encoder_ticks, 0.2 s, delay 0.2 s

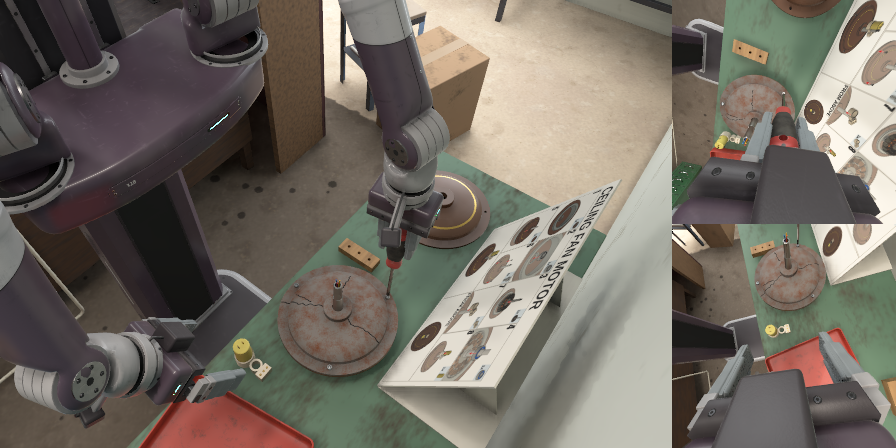R joints 22 14 59 88 51 45 -154, 369 -183 206, 4 57 -82, 100 -7 0, 94. L joints -8 31 33 86 0 31 108, 465 128 205, 0 0 -100, 99 17 0, 33. Torso joints 864. Base. Camera 676 -288 865, -38 47 -80, 78 63 0
2301,2205,2723,3045,2633,2555,299,94,1952,2395,2419,3026,2050,2397,3279,33,864,0,0,2048

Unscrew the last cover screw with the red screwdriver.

2301,2205,2723,3045,2633,2554,299,94,1951,2406,2411,3011,2050,2410,2865,23,864,0,0,2048
